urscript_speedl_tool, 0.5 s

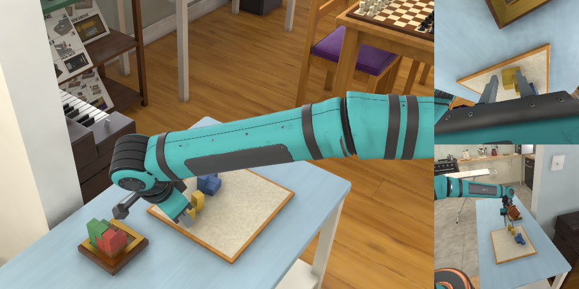R -58 763 703, 32 91 28, -66 0 75, 38. Camera 808, 2 63 78, 100 -2 0

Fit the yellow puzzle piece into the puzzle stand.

speedl(in_tool([0.000, 0.001, 0.001, 0.00, 0.00, 0.00]), a=5)
rq_move(229)
